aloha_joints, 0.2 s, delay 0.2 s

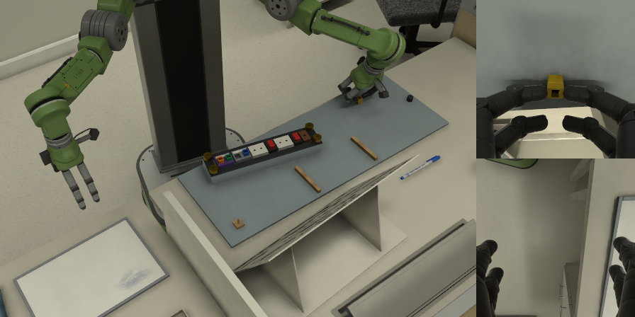R joints 35 -27 92 35 138 123 87, 407 -428 92, 0 0 -100, 97 25 0, 126, tips 18 -74 147, 18 74 147, -18 74 147, -18 -74 147. L joints 34 -21 78 32 41 -136 110, 329 419 28, -34 -2 -94, 8 -100 0, 15, tips 19 15 130, 18 -16 131, -18 -16 131, -18 16 131. Torso joints 685. Base. Camera 1370 -361 1129, -63 24 -74, 37 93 -2
[0.599, -0.373, 1.369, 0.566, 0.707, -2.370, 1.914, 0.12, 0.019, 0.015, 0.130, 0.018, -0.016, 0.131, -0.018, -0.016, 0.131, -0.018, 0.016, 0.131, 0.616, -0.470, 1.597, 0.603, 2.403, 2.143, 1.526, 1.00, 0.018, -0.074, 0.147, 0.018, 0.074, 0.147, -0.018, 0.074, 0.147, -0.018, -0.074, 0.147, 0.685, 0.000, 0.000, 0.000]

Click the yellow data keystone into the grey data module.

[0.600, -0.373, 1.367, 0.567, 0.706, -2.369, 1.913, 0.14, 0.019, 0.017, 0.130, 0.018, -0.017, 0.131, -0.018, -0.008, 0.131, -0.018, 0.008, 0.131, 0.616, -0.470, 1.597, 0.602, 2.403, 2.143, 1.526, 1.00, 0.018, -0.074, 0.147, 0.018, 0.074, 0.147, -0.018, 0.074, 0.147, -0.018, -0.074, 0.147, 0.685, 0.000, 0.000, 0.000]
